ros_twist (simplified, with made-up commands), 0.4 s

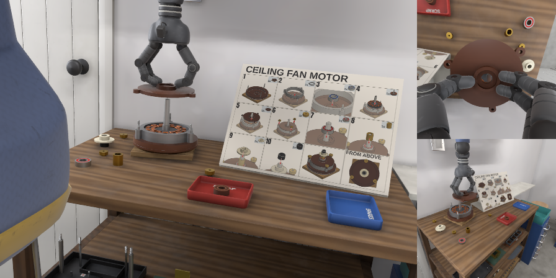R 813 -20 198, -1 0 -100, -4 100 0, 42, tips 0 -34 159, 15 32 160, -15 30 161. Base. Camera -189 -428 350, 93 26 -26, 29 -96 7

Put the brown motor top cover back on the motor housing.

twist: {linear: {x: 0.093, y: 0.031, z: -0.037}, angular: {x: 0.00, y: 0.00, z: 0.00}}
gripper: {position: 0.027}
thumb: {thumb_x: 0.000, thumb_y: 0.000, thumb_z: 0.000}
index: {index_x: 0.000, index_y: 0.000, index_z: 0.000}
middle: {middle_x: 0.000, middle_y: 0.000, middle_z: 0.000}
cmd_vel: {linear: {x: 0.000, y: 0.000}, angular: {z: 0.000}}
